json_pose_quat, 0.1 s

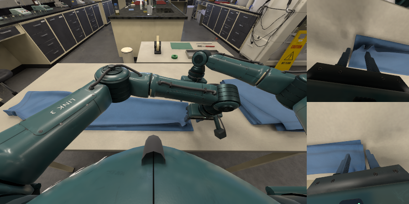R 484 -177 54, -20 10 -97, -1 -99 -10, 47. L 360 -176 52, 28 8 -96, 0 100 9, 44. Base. Head 0 48. Camera 108 0 450, 67 0 -74, 0 -100 0
{"right": {"position": [0.484, -0.177, 0.054], "rotation": [0.052, -0.994, -0.001, 0.099], "gripper": 0.047}, "left": {"position": [0.360, -0.176, 0.052], "rotation": [0.140, 0.007, 0.989, 0.043], "gripper": 0.044}, "base": [0.000, 0.000, 0.000], "head": [0.001, 0.838]}

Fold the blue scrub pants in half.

{"right": {"position": [0.483, -0.179, 0.041], "rotation": [0.047, -0.994, 0.000, 0.099]}, "left": {"position": [0.363, -0.177, 0.039], "rotation": [0.141, 0.007, 0.989, 0.043]}}
